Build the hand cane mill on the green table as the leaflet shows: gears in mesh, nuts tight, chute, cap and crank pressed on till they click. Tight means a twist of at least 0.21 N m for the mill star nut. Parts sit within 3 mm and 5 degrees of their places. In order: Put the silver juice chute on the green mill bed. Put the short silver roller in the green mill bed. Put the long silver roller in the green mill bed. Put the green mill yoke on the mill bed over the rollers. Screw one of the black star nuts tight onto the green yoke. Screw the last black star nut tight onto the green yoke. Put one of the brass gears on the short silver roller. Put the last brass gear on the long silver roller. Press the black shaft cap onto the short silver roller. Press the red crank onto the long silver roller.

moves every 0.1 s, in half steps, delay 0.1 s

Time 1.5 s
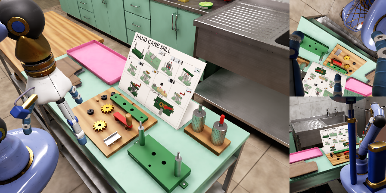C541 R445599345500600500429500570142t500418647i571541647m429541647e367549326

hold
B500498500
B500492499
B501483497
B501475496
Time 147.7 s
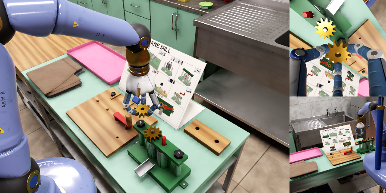C541 R495629382500600501422499563041t500472646i525515645m476515646e431534343

R558520429498522499500e523508512
R548528440500518500500i473482484m527482484
R537528453500514500500
R525522469498510499500
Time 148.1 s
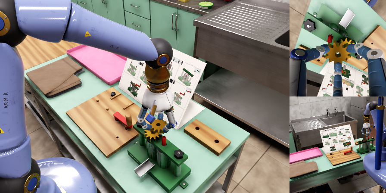C541 R504634370499600501431499572041t500472646i525514645m476515645e435536344

R517516482499506497500
R507508492i472484484m528483484
R501500496500502500500
hold
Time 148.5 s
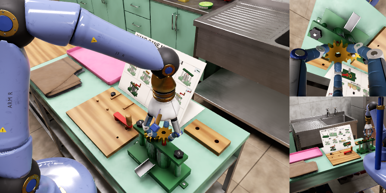C541 R507637367500600500434500575041t500472646i525515645m476515646e438537346

hold
hold
R502500501
R502504501
R502506501
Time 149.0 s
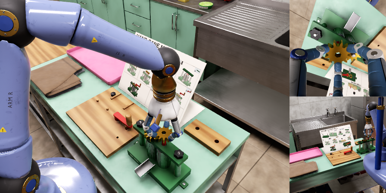C541 R508637367500600500434500575041t500472646i525515645m476515646e438537346

R501506498
R501506498
R500506500
R499506502
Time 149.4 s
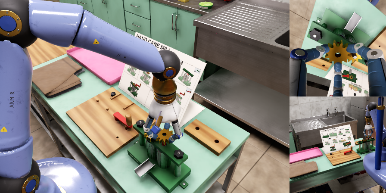C541 R508639367500600500434500575041t500472646i525515645m476515646e439538347

R500506500
R500508500t500525489i471482483m529482483
R500512500
R500510500
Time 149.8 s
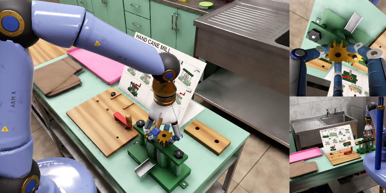C541 R508641367499600500434500575041t500472645i525514645m476515645e439538348

R500510500
R500510500
R500510500
R500508500
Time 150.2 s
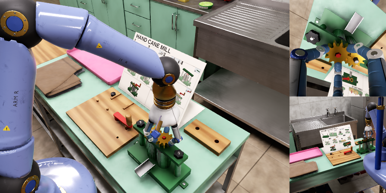C541 R508644367499600500434500575040t500472646i525514645m476515645e440539349

R500510500
R500510500
R500510500
R500508500
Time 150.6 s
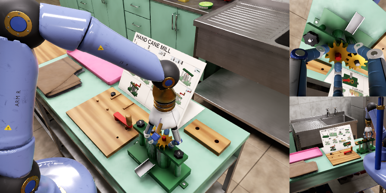C541 R508647367500600500434500575040t500473646i525514645m476515645e441540350

R500506500
R500504500
R500504500
R500506500
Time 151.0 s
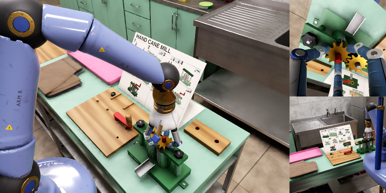C541 R508648367500600500434500575040t500473646i525514645m476515645e442540351

R500506500
R500498500
hold
hold
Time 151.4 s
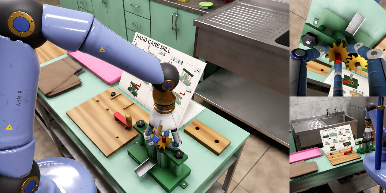C541 R508648367500600500434500575040t500473646i525514645m476515645e442540351

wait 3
R500498500i470483483
Rt500520491i475485487m524485487
Rt500507498i489494496m510493496
Rt500494501i504502501m496501501
Rt500491501i507504501m492504501
Rt500491501i508504501m492504501
Rt500493500i506504500m493503500
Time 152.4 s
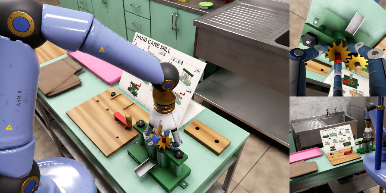C541 R508648367500600500434500575052t500465647i530517646m471517646e442540351

Rt500498500i502501500m497501500
R500494500m500499500
R500472500t500501500i499499500m501499500
R496448505500502500500
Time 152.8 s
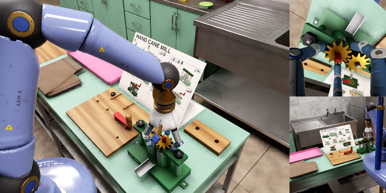C541 R508647367500600500434500575060t500462647i533519647m467519647e441539349

R487434521500506500500m501500500
R478430541500510500500t500503500i497499500m503499500
R464442562500516500500t500509500i492496500m508496500
R455458578499520502500t500503499i496498499m504498499
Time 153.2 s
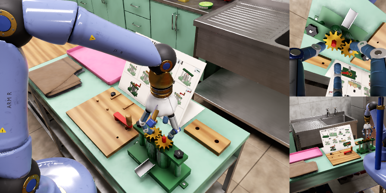C541 R504633373500600501439500579056t500465647i531518647m469518647e434536345

R451470589499524502500t500511497i485492495m515492495e474504521
R450480591500524500500t500504500i497498500m503498500e475508530
R448490592500524500500i499499501m502499501e478510535
R448500592502526501500t500501500i499499500m502499500e480514540
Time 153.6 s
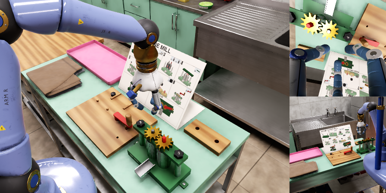C541 R494627392501600500453500588035t500473645i522513645m478513645e429537350

R448512590501526503500t500511496i485491494m515491494
R450520586501526503500t500502500i497499500m503498500
R450532584502524501500t500506499i493496498m507496498
R451542583500524500500t500494503i509505504m491505504
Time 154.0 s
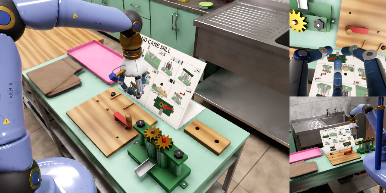C541 R483630411500600500472500596022t500478645i515509644m485509644e425542361

R453546581502524501500
R453550583503524499500e476542557
R456550580503524499500i503502501e476548559
R456552580502524501500
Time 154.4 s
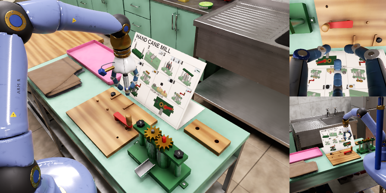C541 R472640429500600499490501599036t500474647i522513647m478513647e421552374

R458550579502524501500
R456548580502524501500
R455548582503524499500
R455550582503524499500
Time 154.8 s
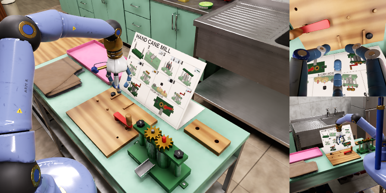C541 R464650444500600499506501600037t500474647i523513647m478513647e419561383

R458548579502524501500
R462544574502522501500e497574541
R468538563504518499500
R472532552504514499500
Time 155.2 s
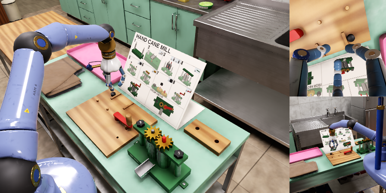C541 R454661463500600499525501597037t500474647i523513647m478513647e417580394

R481520536502510501500
R490512524502506501500
R496506511
hold
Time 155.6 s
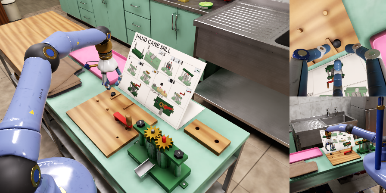C541 R450665470500600499531501595037t500474647i523513647m478513647e419586397

hold
hold
R500520500
R498540499
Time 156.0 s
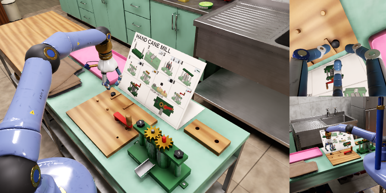C541 R450665470500600500532500595037t500474647i523513647m478513647e419586397

R499548502
R499542502
R500534500
R500522500t500503500i498498500m503499500
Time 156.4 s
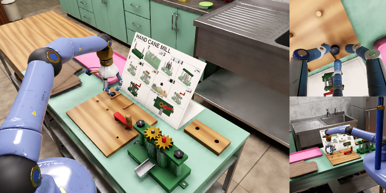C541 R450675470500600500532500595037t500474647i523513647m478513647e419590398

R503512497500502500500t500506500i496497500m505497500
R504504495i495497500
Rt500506500i495498500m505497500
R501500498t500506500i495498500m505497500
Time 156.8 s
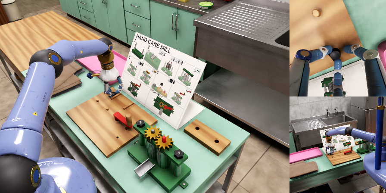C541 R450678470500600500532500595028t500479647i520511647m481511647e419591399

Rt500500499i495497500m500500499
Rt500499499i495497500
Ri495497500
Ri495497500m500499500
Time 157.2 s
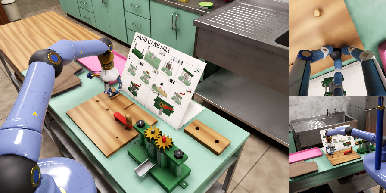C541 R450678470500600500532500595023t500479647i513508647m482511647e419591398

Ri495497500m500499500
Rt500503499i496498498m503498499
Rt500509497i490494494m511494495
Rt500514494i485491490m517491491
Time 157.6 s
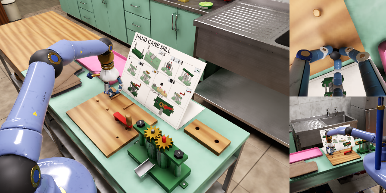C541 R450678470500600500532500595020t500480646i510506647m481511647e419591398

Rm517491491
Rt500510495i486494491
Rm515491492
hold
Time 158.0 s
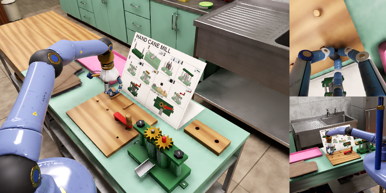C541 R450678470500600500532500595015t500483645i509504646m483510646e419591398

hold
R501474496i487495492m515490492
R505450491500498500500
R517438468
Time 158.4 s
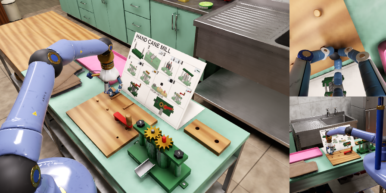C541 R451674469500600500532500595015t500482646i508504645m483511646e419588397

R528440444500496500500e484428471
R538446426500494500500t500511495i486494492m517488490e484424465
R543456417498492499500t500514493i484493490m519487488
R545464412498492499500t500516492i483492488m521485486
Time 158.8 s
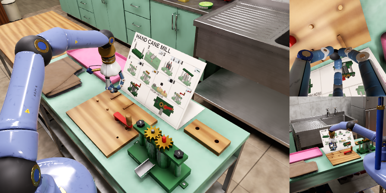C541 R457663457500600501529499596016t500482646i508505645m483511646e416571390

R546464408498494499500i482492488
R544464407497494501500
R546464408497492501500m521484486e511446455
R548466409498492499500
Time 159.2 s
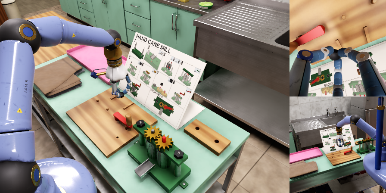C541 R467655437500600501524499597015t500482646i507504645m483511646e418557379

R547466410498492499500t500517491i486493491
R545464410498492499500t500510495i489493492m514493492
R547464410498494499500
R488510523500502500500t500496504i506503506m497504504
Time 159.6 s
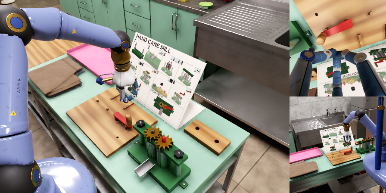C541 R476648418500600501518499598000t500489643i500500640m490504642e422547368

Rt500497504i505503506m498503504
Rt500499503i504502505m499502503
Rt500503501i500500502m502499501
Rt500505500m503498501
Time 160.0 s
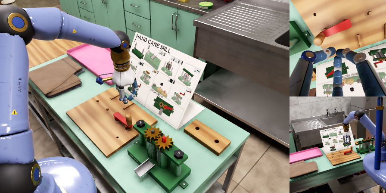C541 R474650424500600501519499598006t500486647i505502646m488507646e421550373

Rt500506500m504498500
R503500499500506500500t500497500i508505500m498501500
R517502487500524500500t500490499i513507499m493504499e499506508
R536506476499544502500t500485499i516509500m488507500e504510512
